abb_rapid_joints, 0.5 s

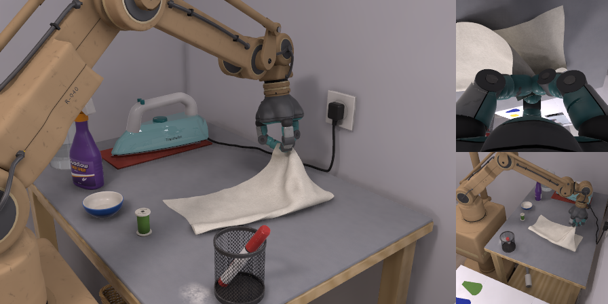R joints -14 50 114 -13 95 68, 688 112 961, -3 -24 -97, 59 -79 18, 0, tips 0 -9 108, 8 5 109, -10 6 110. Torso joints 80. Camera -31 -618 1355, 57 74 -37, 79 -61 0
MoveAbsJ [-13.9,50.0,114.3,-13.1,94.9,67.6], vmax, fine, tool0;
g_MoveTo 0.0;
Set_thumb [0.0,-9.4,108.5];
Set_index [8.1,4.7,109.0];
Set_middle [-10.4,6.0,110.1];
Set_torso [80.0];

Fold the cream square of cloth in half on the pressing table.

MoveAbsJ [-13.3,64.2,112.3,-14.8,101.1,72.8], vmax, fine, tool0;
Set_thumb [0.0,-3.0,102.6];
Set_index [-0.5,-0.1,98.9];
Set_middle [-1.9,1.3,100.7];
